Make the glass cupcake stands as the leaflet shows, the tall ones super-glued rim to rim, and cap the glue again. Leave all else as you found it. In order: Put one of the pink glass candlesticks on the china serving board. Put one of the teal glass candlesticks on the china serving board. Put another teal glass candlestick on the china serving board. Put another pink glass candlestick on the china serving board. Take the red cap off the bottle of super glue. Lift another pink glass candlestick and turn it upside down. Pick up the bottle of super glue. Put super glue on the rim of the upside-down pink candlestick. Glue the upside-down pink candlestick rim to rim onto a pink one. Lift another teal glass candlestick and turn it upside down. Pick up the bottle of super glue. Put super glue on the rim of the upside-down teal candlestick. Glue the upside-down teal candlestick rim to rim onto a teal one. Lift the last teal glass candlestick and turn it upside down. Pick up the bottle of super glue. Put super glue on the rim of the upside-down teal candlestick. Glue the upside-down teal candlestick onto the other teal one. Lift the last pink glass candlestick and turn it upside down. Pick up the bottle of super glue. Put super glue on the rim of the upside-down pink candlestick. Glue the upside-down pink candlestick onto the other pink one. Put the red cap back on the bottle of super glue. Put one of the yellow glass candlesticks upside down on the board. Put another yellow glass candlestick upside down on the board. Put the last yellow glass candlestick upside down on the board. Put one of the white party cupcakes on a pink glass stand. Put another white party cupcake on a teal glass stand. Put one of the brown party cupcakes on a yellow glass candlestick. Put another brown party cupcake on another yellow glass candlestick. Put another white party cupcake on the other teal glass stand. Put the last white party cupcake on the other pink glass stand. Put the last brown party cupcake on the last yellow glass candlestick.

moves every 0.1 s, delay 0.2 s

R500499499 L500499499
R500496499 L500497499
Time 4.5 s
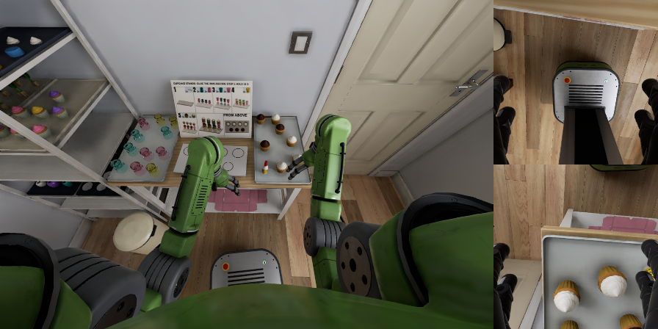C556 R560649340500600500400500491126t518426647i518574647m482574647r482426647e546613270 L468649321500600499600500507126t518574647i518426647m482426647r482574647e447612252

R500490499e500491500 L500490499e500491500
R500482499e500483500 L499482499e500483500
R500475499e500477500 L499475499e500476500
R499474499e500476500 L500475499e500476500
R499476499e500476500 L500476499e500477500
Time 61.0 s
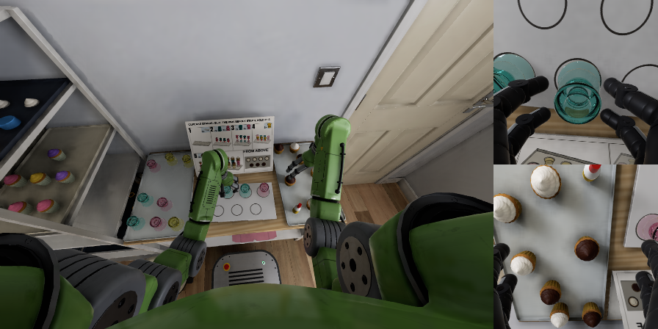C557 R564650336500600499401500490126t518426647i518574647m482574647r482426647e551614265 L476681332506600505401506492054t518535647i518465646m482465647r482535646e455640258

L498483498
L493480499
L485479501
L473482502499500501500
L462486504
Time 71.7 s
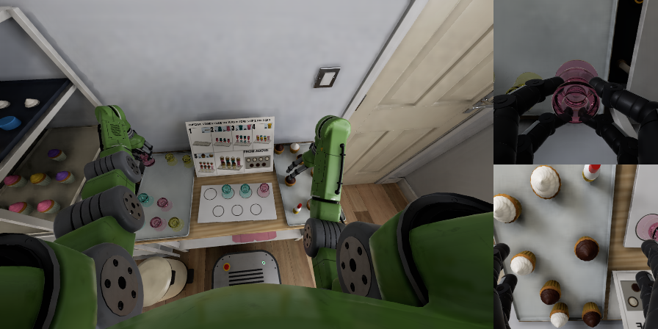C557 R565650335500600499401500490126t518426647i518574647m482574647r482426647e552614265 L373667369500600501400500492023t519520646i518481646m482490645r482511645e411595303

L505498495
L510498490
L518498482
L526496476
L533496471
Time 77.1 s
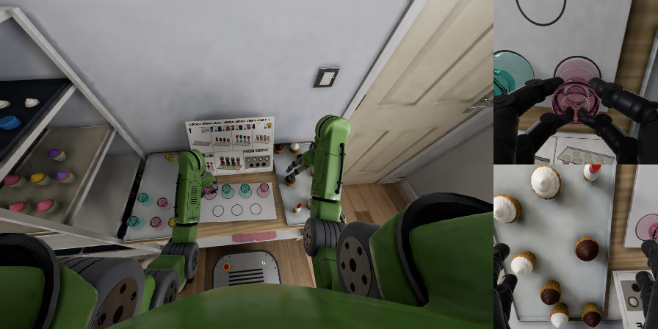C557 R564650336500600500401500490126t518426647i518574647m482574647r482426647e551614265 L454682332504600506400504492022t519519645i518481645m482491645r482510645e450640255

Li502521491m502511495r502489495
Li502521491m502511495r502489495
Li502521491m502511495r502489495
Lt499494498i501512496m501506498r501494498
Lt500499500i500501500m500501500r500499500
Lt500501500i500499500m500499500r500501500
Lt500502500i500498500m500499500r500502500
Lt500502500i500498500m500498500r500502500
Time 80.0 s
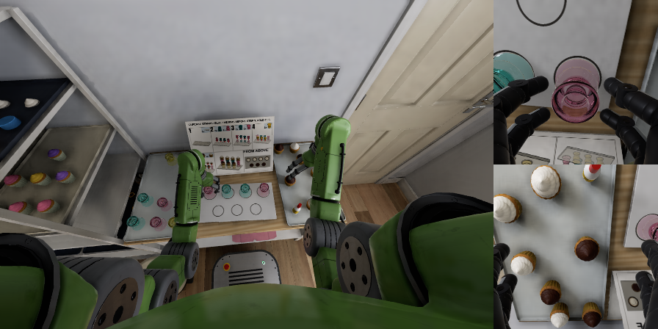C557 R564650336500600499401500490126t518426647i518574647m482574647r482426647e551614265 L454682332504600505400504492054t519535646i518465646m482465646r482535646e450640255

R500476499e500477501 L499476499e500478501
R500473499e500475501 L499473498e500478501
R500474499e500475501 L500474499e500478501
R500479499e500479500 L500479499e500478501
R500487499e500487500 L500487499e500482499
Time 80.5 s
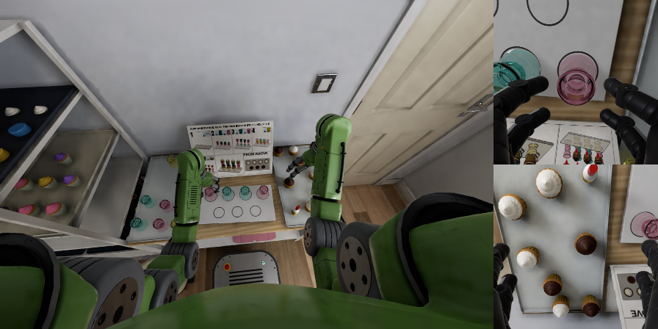C557 R562643338500600500400500491126t518426647i518574647m482574647r482426647e548607268 L452676335504600506400504493054t519535646i518465646m482465646r482535646e447635259

L500495499
hold
hold
hold
hold
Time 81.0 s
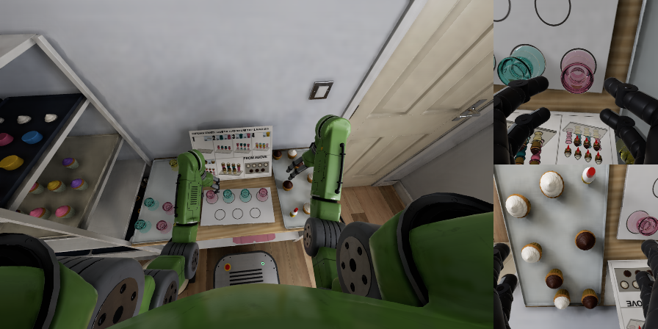C556 R563651339500600499400500490126t518426647i518574647m482574647r482426647e550616269 L453683336504600505400504492054t519535646i518465646m482465646r482535646e448642259

L500499499500502501500t500498500i500503500m500502500r500498500
L500499499501504502500t500495499i500508499m500508499r500492499
L501498499501507505500t500498500i500502500m500502500r500497500
L502498499502510508500t500501500i500499500m500499500r500501500
L502498500502514510500
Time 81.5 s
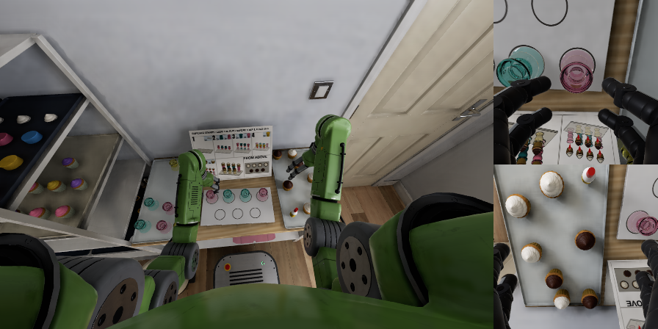C556 R563651339500600499400500490126t518426647i518574647m482574647r482426647e550615269 L453683335501600506400501498046t519532646i518470646m482469646r482530646e449642258

L502498500502516511500
L502497500502516511500
L502498500502516511500
L502498500503516511500
L502498499503516511500
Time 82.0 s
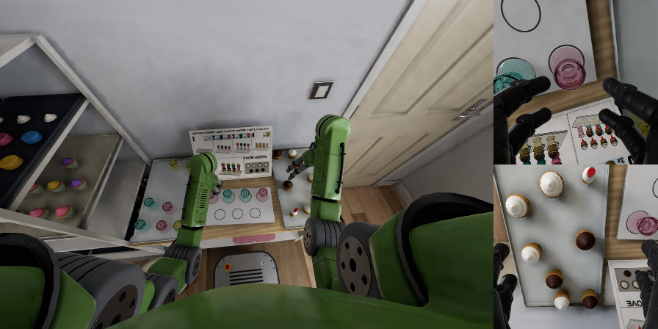C556 R563651339500600499400500490126t518426647i518574647m482574647r482426647e550615269 L453682336484598512405481525051t519534646i518467646m482466646r482533646e450642256

L502498499502516511500
L503498499502516512500
L503498499502517512500
L504499499502517511500
L505499500502516511500
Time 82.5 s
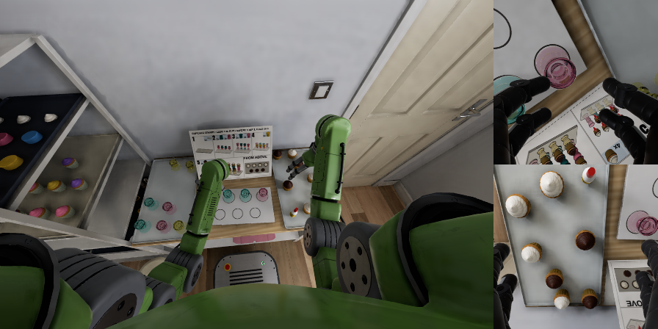C556 R563651339500600499400500490126t518426647i518574647m482574647r482426647e550615269 L454681336469592523423461550051t519534646i518467646m482466646r482534646e451642252

L505499500501516511500
L505499500501516511500
L506499500501516511500
L507499500501516512500
L506500500501516512500
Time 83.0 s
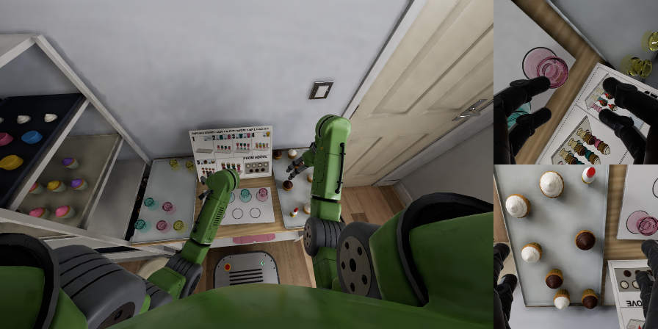C556 R563651339500600499400500490126t518426647i518574647m482574647r482426647e549615269 L456681337459584535450447568051t519534646i518467646m482466646r482534646e451643247

L506500500501516511500
L506499500501517511500
L506499500501517511500
L506500500502516511500
L506500500502516512500
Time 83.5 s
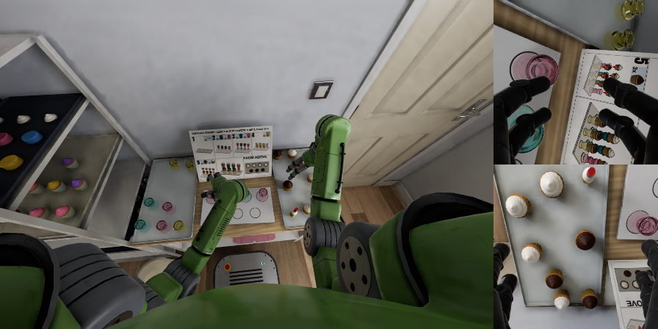C556 R563651339500600499400500490126t518426647i518574647m482574647r482426647e549615269 L459681338455574549485439578051t519534646i518467646m482466646r482534646e448644242

L507500499501516512500
L508500499501516512500
L508500499501516512500
L508500499501516512500
L508500499502516511500
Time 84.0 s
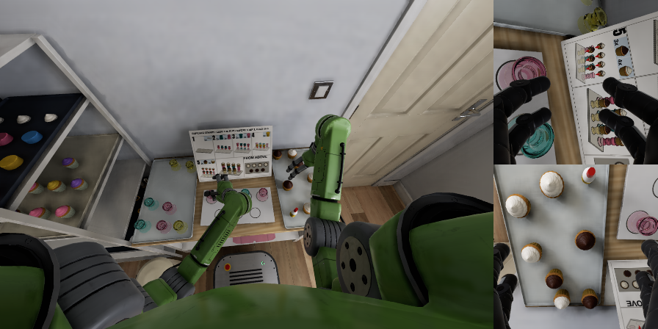C556 R563651339500600499400500490126t518426647i518574647m482574647r482426647e550615269 L463680339456563564521438576051t519534646i518467646m482466646r482534646e445644238

L508500499502516511500
L508500499501516512500
L508499499501516512500
L508499500502516512500
L508499499502516512500
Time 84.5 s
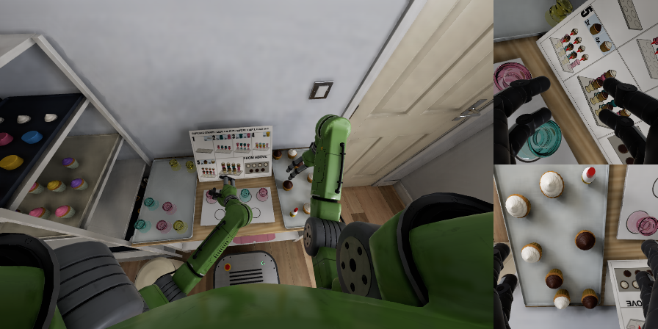C556 R563651339500600499400500490126t518426647i518574647m482574647r482426647e550615269 L468680340464553577555445563051t519534646i518467646m482466646r482534646e441644233

L508499499502516512500
L508499498502516512500
L509499498502516512500
L510499497503516512500
L511500497503516511500
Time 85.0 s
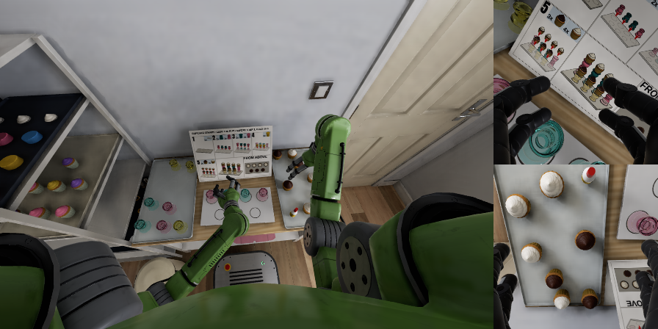C556 R563651339500600499400500490126t518426647i518574647m482574647r482426647e550615269 L473679340477544587581459542051t519534646i518467646m482466646r482534646e436643229

L511500497503516511500
L510499497503516512500
L509499497503516512500
L509498497503516511500
L509499497504516512500
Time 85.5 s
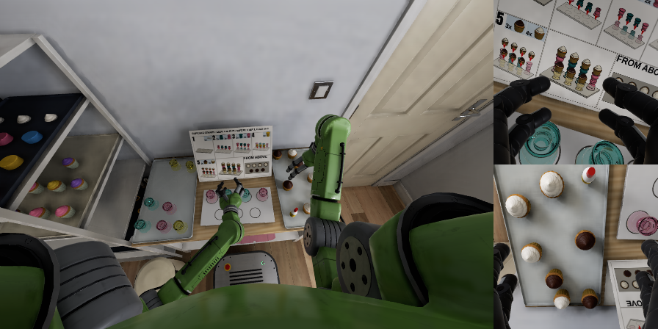C556 R563651340500600499400500490126t518426647i518574647m482574647r482426647e550615269 L479679340495536593596477514051t519534646i518467646m482466646r482534646e433641224

L510499498504516512500
L509499498503514511500
L508498498502512509500
L506498498502509506500
L503499499501506503500
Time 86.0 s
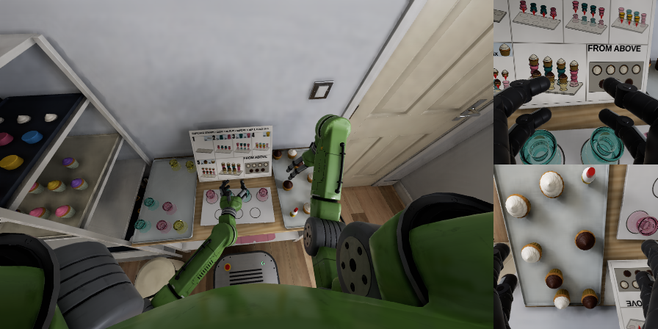C556 R563651340500600499400500490126t518426647i518574647m482574647r482426647e550615269 L485678339512532594599498488051t519534646i518467646m482466646r482534646e431640220

hold
hold
hold
R500500498500502500500t500505500i500495500m500495500r500505500 L504500498501502500500
R500501496500505500500t500511500i500489500m500489500r500511500 L510499498501505500500
R499503494500508500500t500512500i500489500m500489500r500511500e499500493 L519498498501509500500
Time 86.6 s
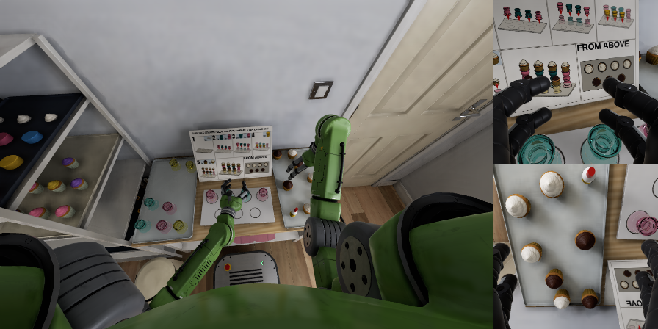C556 R563651340500600499400500490126t518426647i518574647m482574647r482426647e550615269 L486678339517532593598500482051t519534646i518467646m482466646r482534646e432640219

R499504491500512500500t500510499i500489499m500489499r500511499 L526498497502513499500
R499504489500516500500t500507500i500489500m500489500r500511500e498500489 L534498497502517499500e505503505
R500505488500517500500t500505500i500489500m500489500r500511500 L537499497502518499500
R500504491500513500500t500505500i500488500m500488500r500512500e499500491 L529498498502514499500e505503505
R499502495500508500500t500506500i500489500m500489500r500511500 L517499497501509499500
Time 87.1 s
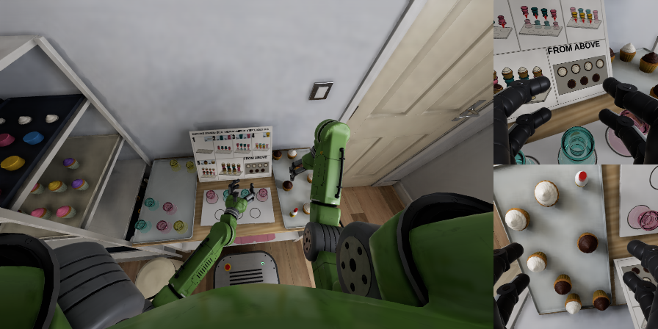C556 R563654336500600499401500511098t518442647i518556647m482556647r482444647e549617264 L500678339536529589592501462051t519534646i518467646m482466646r482534646e434642222

R499501496500505500500t500507500i500489500m500489500r500511500 L511500497501507499500
R499501496500505500500t500508500i500488500m500488500r500512500 L510501497501506500500
R500501496500505500500t500509500i500488500m500488500r500512500 L510501498501506500500
R500501496500505500500t500509500i500488500m500488500r500512500 L511503497500506500500
R500501496500505500500t500509500i500495500m500495500r500505500 L510501498500506499500
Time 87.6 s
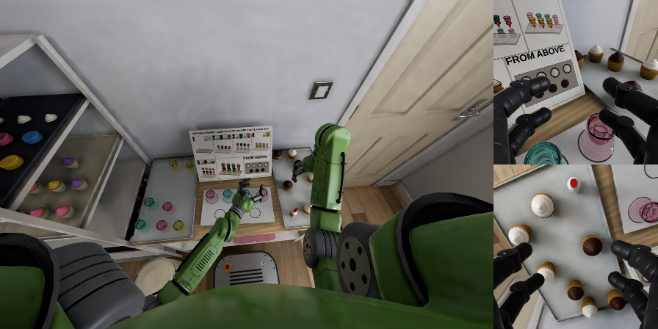C556 R562654333500600499403500526068t518454647i518537647m482537647r482463647e548617262 L509677338550526582585501448051t519534646i518467646m482466646r482534646e436639224

R500502495500507500500t500510500i500495500m500495500r500505500 L512499497501507499500
R500503493500510500500t500512500i500496500m500496500r500504500 L516499493501511500500
R500505491500512500500t500502500i500495499m500495499r500505499 L521502489500514500500
R499506490500514500500t500510498i500481495m500481495r500519495 L526505484499517500500
R499505489500517500500t500504500i500499500m500499500r500501500 L527507481499519500500
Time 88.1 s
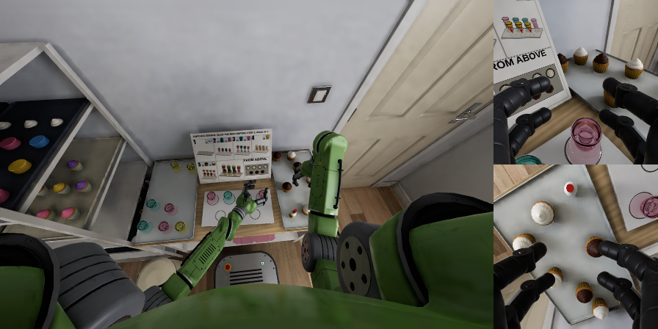C557 R565662330500600499407500538046t518468647i518529647m482529647r482471647e551624259 L518684336560525576579502438051t519534646i518467646m482466646r482534646e444631230

R499505488500519500500t500509498i500492498m500492498r500508498 L527510479499520501500
R499505488500519500500t500500501i500509502m500509502r500491502 L527510478499521501500
R499506488500519500500 L525512478499520500500e513497521
R499506488500519500500 L522515479499519500500
R499506487500519500500 L518519479500518500500
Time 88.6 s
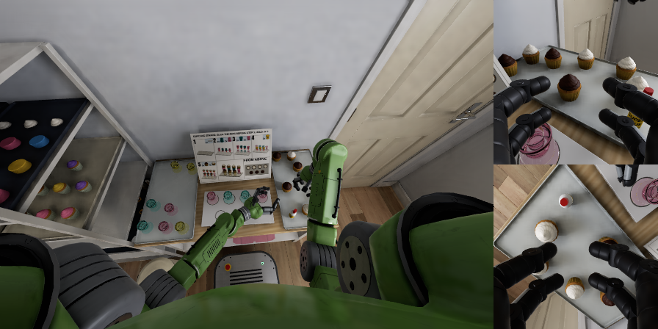C557 R559663325499600500425500567033t518474646i518523645m482523645r482477645e544626255 L528686326582526550552501414052t519534646i518467646m482466646r482534646e444624242

R499506487500519500500 L515522479500517501500
R499506488500519500500 L512523482500515500500
R500506488500519500500 L511522484500513500500e508516515
R500507488499518500500 L510520489500510500500
R500506488499518500500 L509517493500507501500
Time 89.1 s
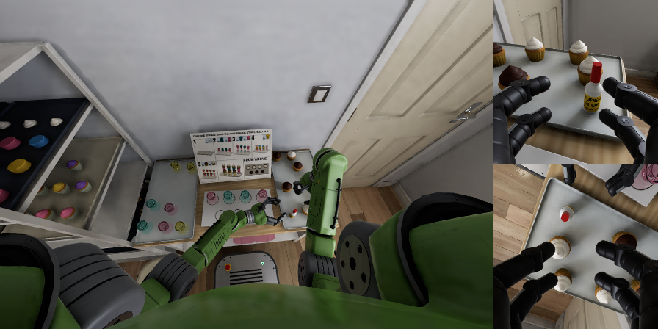C557 R563668318500600500452499587040t518472647i518528646m482528646r482472646e549633248 L542699314593526526526501404052t519534646i518467646m482466646r482534646e455631249

R500506489500516500500 L508511497
R500509491500513500500 L507510499
R499511494500509500500e498506493 L506506501500501500500e504507505
R500513496500505500500 L504504501
R499514498
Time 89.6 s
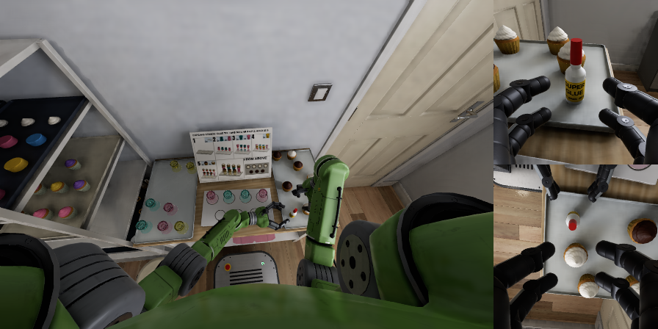C557 R562669313500600500479500598040t518472647i518528646m482528646r482472646e545633243 L545703311595527517518501402051t519534646i518467646m482466646r482534646e457632254

R499514500 L500500499
R499514500
R499511500
R499509499
R499506499
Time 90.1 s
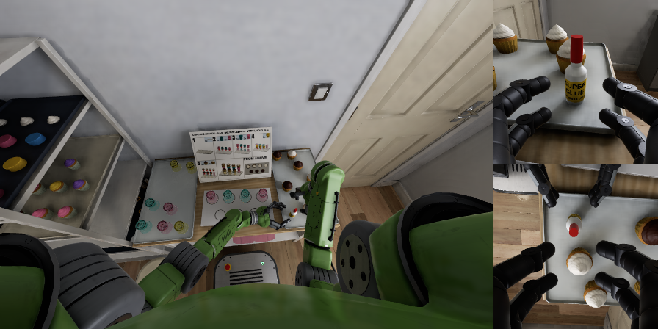C556 R561676313499600500482500598040t518472647i518528646m482528646r482472646e544637243 L545703312595527517517501401052t519534646i518467646m482466646r482534646e456632255

R500503499
hold
hold
hold
hold
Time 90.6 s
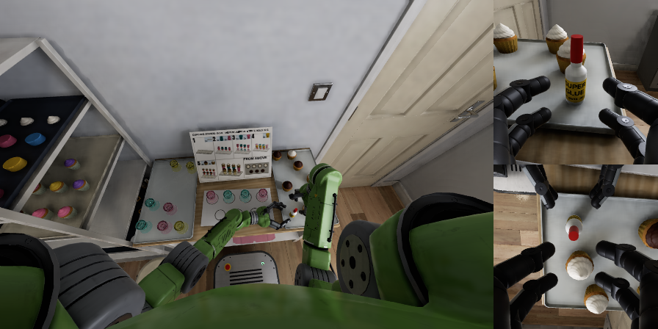C556 R561678313499600500481500598040t518472647i518528646m482528646r482472646e544638242 L545703312595527517517501401052t519534646i518467646m482466646r482534646e456632255

hold
R499499498
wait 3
L501500500
L503501500
L505502501
L508502501
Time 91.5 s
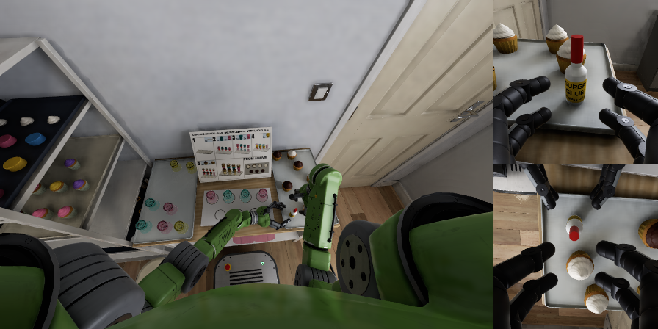C556 R561678313499600500481500598040t518472647i518528646m482528646r482472646e544638242 L546704312595527517517501401051t519534646i518467646m482466646r482534646e457632255

L511503502
L512504502
L513504501
L513504501
L512503501
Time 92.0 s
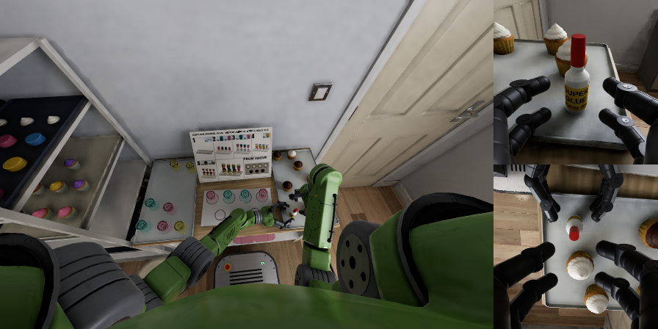C556 R561678313499600500481500598040t518472647i518528646m482528646r482472646e544638242 L552706313595527517517501401051t519534646i518467646m482466646r482534646e460633259

L509503501
L506502500
L504501500
hold
hold
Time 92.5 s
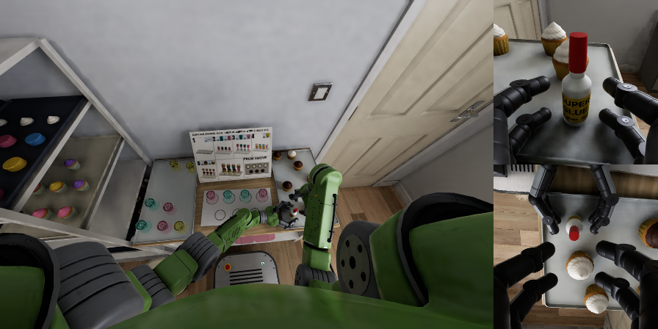C556 R561678313499600500481500598040t518472647i518528646m482528646r482472646e544638242 L556707314595527517517501401051t519534646i518467646m482466646r482534646e464634262

hold
Lt500498500i500502500m500502500r500498500
Lt500496500i500504500m500504500r500495500
Lt500496500i500505500
Lt500496500i500505500m500504500r500496500
Lt500496500i500505500m500504500r500496500
Lt500496500i500504500m500504500r500496500
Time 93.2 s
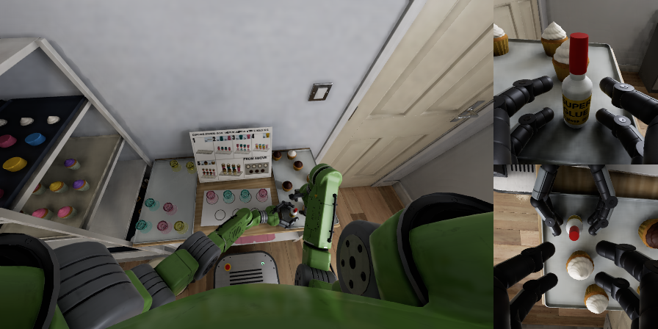C556 R561678313499600500482500598040t518472647i518528646m482528646r482472646e544638242 L556707314595527517517501401043t519530646i518471646m482470646r482529646e464634262

Lt500496500i500504500m500504500r500496500
Lt500496500i500504500m500504500r500496500
Lt500496500i500504500m500504500r500496500
Lt500496500i500504500m500504500r500496500
Lt500496500i500504500m500504500r500496500
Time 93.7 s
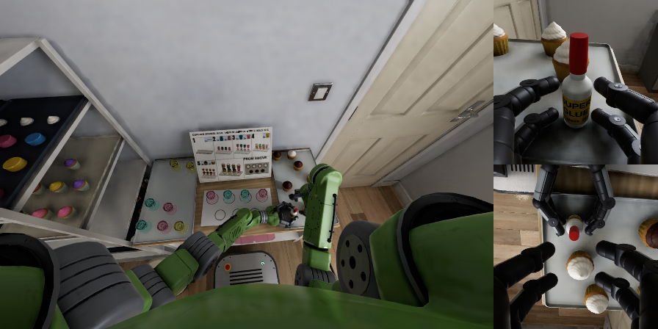C556 R561678313499600500482500598040t518472647i518528646m482528646r482472646e544638242 L556707314595527517517501401031t519524646i518477646m482475646r482524646e464634262

Lt500496500i500504500m500504500r500496500
Lt500496500i500504500r500496500
Lt500496500i500499500m500504500r500501500
Lt500498499i500504499m500503499r500496499
Lt500493497i500512495m500511496r500489496
Lt500489495i500520492m500518493r500481493
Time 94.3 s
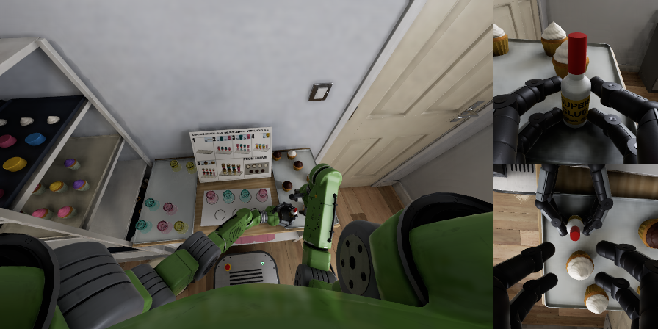C556 R561678313499600500481500598040t518472647i518528646m482528646r482472646e544638242 L556707314595527517517501401024t519519647i518479647m482479646r482521647e464634262

Lt500487495i500520492m500519493r500480492
hold
hold
hold
hold
hold
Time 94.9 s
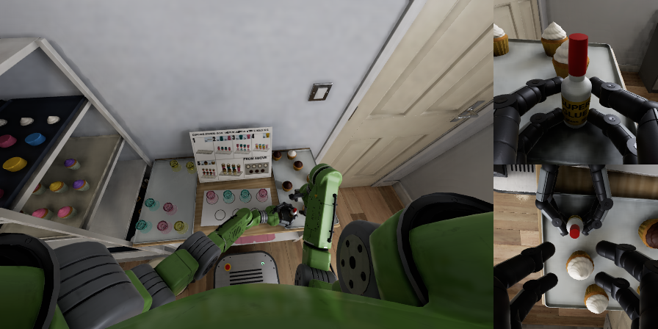C556 R561678313499600500481500598040t518472647i518528646m482528646r482472646e544638242 L556707314595527517517501401020t519518646i518482645m482481645r482519646e464634262

hold
R499501499t500505500i500495500m500495500r500505500
R500503499
R500506499
R500508498t500505498i500493498m500493498r500507498
R500511498t500500499i500499500m500499500r500501500
R500513498t500499500
R500513499
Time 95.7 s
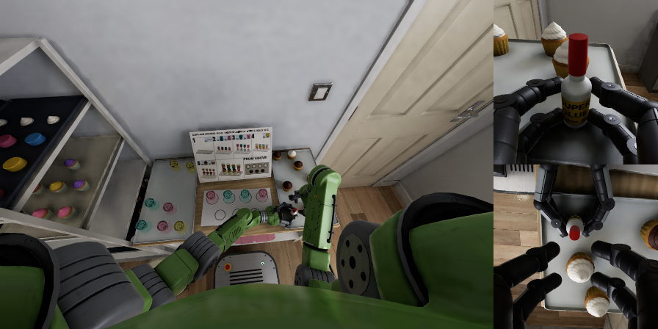C556 R561682313499600500482500598026t518479646i518521646m482521646r482479646e544639241 L556707314595527517517501401020t519518646i518482645m482481645r482519646e464634262

R500511499 Li500518494
R499507499
R500504499
hold
hold
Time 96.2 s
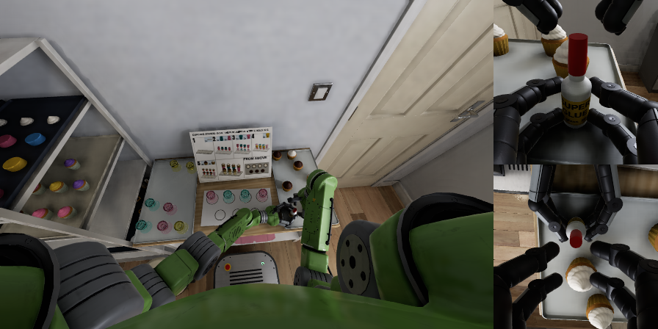C556 R561687313499600500482500598030t518477646i518522646m482522646r482478646e544640240 L556707314595527517517501401020t519518646i518482646m482481646r482519646e464634262

R499500499
hold
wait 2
R500500499
R499503499
R499505500
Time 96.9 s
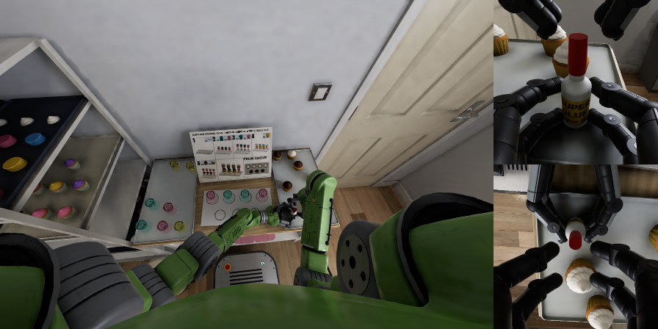C556 R561688313499600500481500598030t518477646i518522646m482522646r482478646e544640240 L556707314595527517517501401020t519518646i518482646m482481646r482519646e464634262

R498506500
R498506499
R498506499
R498505499
hold
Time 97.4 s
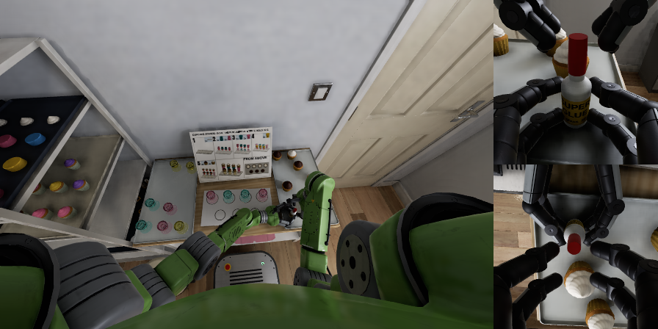C556 R561691313499600500482500598030t518477646i518522646m482522646r482478646e544641240 L556707314595527517517501401020t519518646i518482646m482481646r482519646e464634262

R499501499
hold
hold
hold
Rt500504500i500496500m500496500r500504500
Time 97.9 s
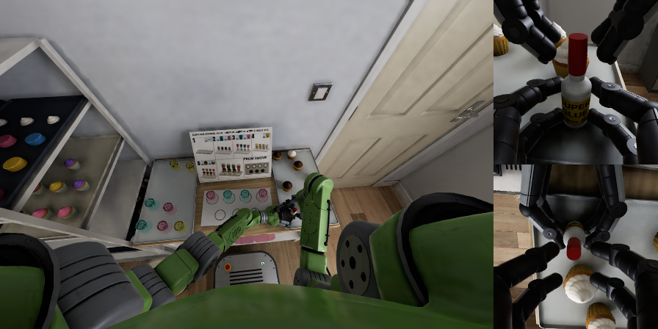C556 R560692313499600500481500598030t518477646i518522646m482522646r482478646e544641240 L556707314595527517517501401020t519518646i518482646m482481646r482519646e464634262

hold
Rt500504500i500496500m500496500r500504500
Rt500504500i500496500m500496500r500504500
Rt500504500i500496500m500496500r500504500
Rt500504500i500496500m500496500r500504500
Rt500504500i500496500m500496500r500504500
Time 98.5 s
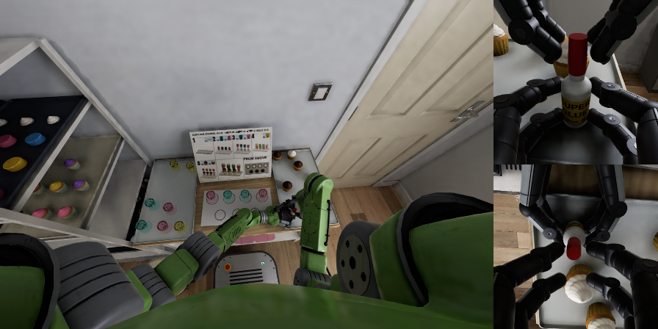C556 R560692313499600500481500598018t518483646i518517646m482517646r482483646e544641240 L556707314595527517517501401020t519518646i518482646m482481646r482519646e464634262

Rt500504500i500496500m500496500r500504500
Rt500502500i500496500m500496500r500504500
Rt500499500i500496500m500496500r500504500
Ri500501500m500496500r500504500
Ri500501500m500496500r500504500
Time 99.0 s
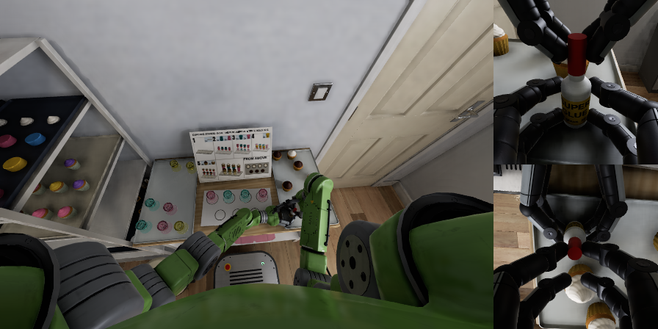C556 R560692313499600500481500598011t518486647i518513647m482511646r482489646e544641240 L556707314595527517517501401020t519518646i518482646m482481646r482519646e464634262

Rm500495500r500504500
Rm500495500r500505500
Rt500504499i500495499m500497499r500504499
Rt500510496i500485494m500488494r500513494
Rt500517493i500477489m500479488r500521488
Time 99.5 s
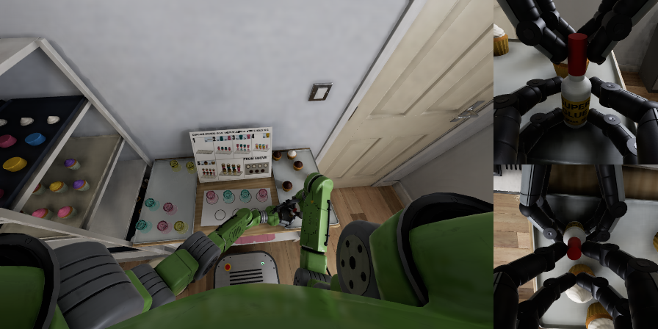C556 R560692313499600500481500598012t518485647i518513647m482507647r482493647e544641240 L556707314595527517517501401020t519518646i518482646m482481646r482519646e464634262

Rt500517492i500476488m500477487r500523487
Rt500517492
Ri500476488
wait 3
R499498500
hold
R500497500
R500496499
R499496499
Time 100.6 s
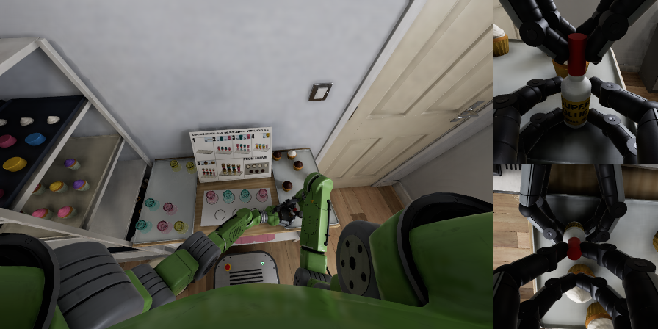C556 R560692313500600500481500598007t518487646i518511646m482505646r482495646e544641240 L556707314595527517517501401020t519517646i518482646m482481646r482519646e464634262

R498496500 L499501498
R499497499
R500497499
R500496499
R499496499
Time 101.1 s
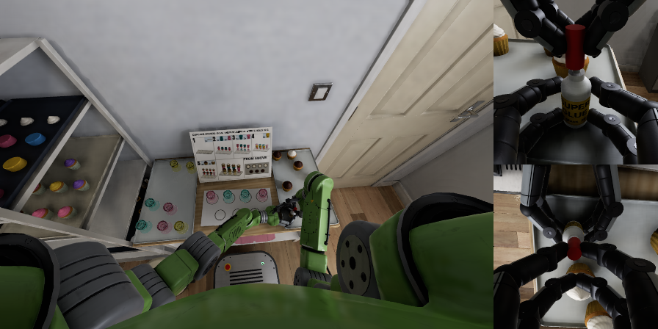C556 R560691313499600500481500598007t518487646i518511646m482505646r482495646e544641240 L556707314595527517517501401020t519518646i518482646m482481646r482519646e464634262

R499496499
R499495499
R499494499
R499494499
R499494499
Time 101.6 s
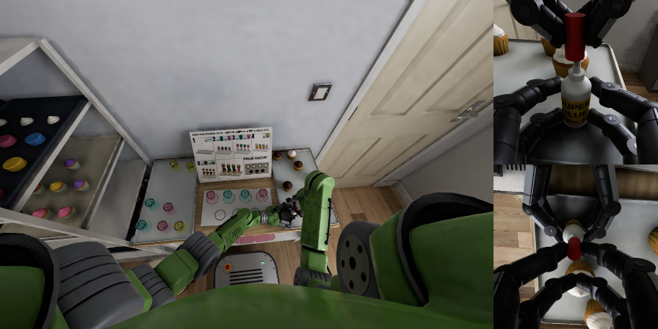C556 R560689314499600500482500598007t518487646i518511646m482505646r482495646e544640241 L556707314595527517517501401020t519518646i518482646m482481646r482519646e464634262

R500494499
R499494499
R499494499
R499493499
R500493499
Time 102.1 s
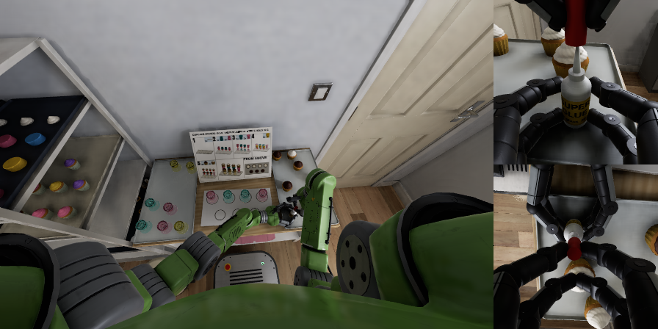C556 R560686313499600500481500598007t518487646i518511646m482505646r482495646e544640241 L557707314595527517517501401020t519518646i518482646m482481646r482519646e464634262

R500494499
R500495499
R499496499
hold
hold
